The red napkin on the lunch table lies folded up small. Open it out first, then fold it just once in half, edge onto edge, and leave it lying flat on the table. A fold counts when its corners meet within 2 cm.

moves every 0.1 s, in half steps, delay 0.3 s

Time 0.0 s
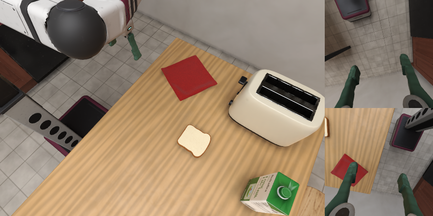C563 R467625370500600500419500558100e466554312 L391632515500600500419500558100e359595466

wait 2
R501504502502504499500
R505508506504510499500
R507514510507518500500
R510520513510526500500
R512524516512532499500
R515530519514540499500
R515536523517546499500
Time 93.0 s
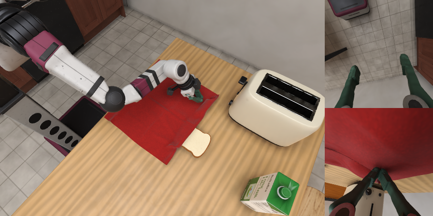C563 R541682351553584490519500598000e458634326 L391665515500600500419500558100e359629466

R519494495
R518492494
R519492495
R521492494
R521492494
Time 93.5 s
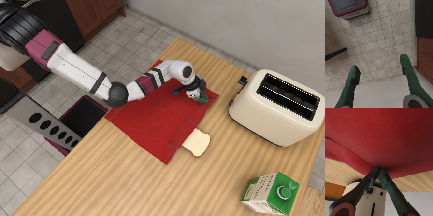C563 R547681349553584489519500598000e461632329 L391665515500600500419500558100e359629466

R521492494
R522494496
R522498496
R522500496
R521500494500500497500
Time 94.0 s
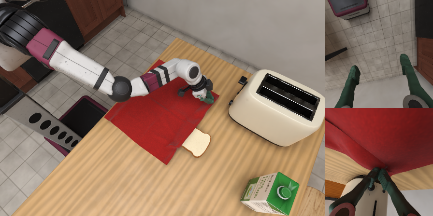C563 R552679348553584489519500598000e465630334 L391665515500600500419500558100e359629466

R524502495500498493500
R525506493497494490500
R528506494497494487500
R525504493497494487500
R516484498498496491500
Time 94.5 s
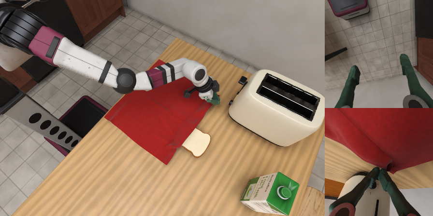C563 R559679346555583490518500598000e468628340 L391665515500600500419500558100e359629466

R503458498
R482442496
R466442498
R474466499
R490490500
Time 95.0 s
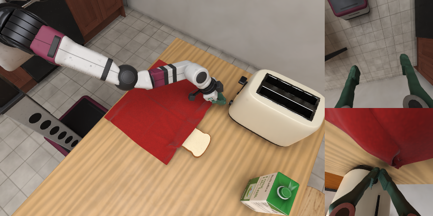C563 R564676345562578491514500599000e468627341 L392665515500600500419500558100e359629466

hold
hold
R474466489500506503540
R444434482498508507540
R419440484491504514540
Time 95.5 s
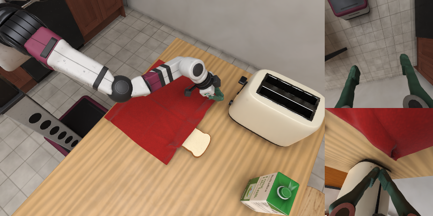C563 R559668345563578491514500599000e466625330 L391665515500600500419500558100e359629466

R406466486485502524540
R405494482483502531540
R408512472481502532540
R417522460483504533540
R422528451485506534540
